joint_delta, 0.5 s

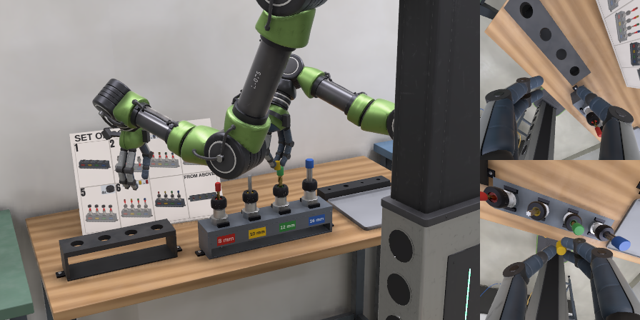R joints -24 9 102 40 -101 110, 456 19 1060, 0 -1 -100, 26 -97 1, 7, tips 0 -13 145, 12 10 147, -12 11 146. L joints 25 16 91 40 -96 110, 561 367 1057, 0 0 -100, 59 -80 1, 51, tips 0 35 146, 12 -33 146, -12 -33 147. Torso joints 821. Base. Camera -957 954 1690, 81 -47 -35, -51 -86 -3

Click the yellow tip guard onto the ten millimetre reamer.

R457591358490569497493t500505499i500495498m500496499 L500499503500499501501t500500500i500500500m500499500 B500500500
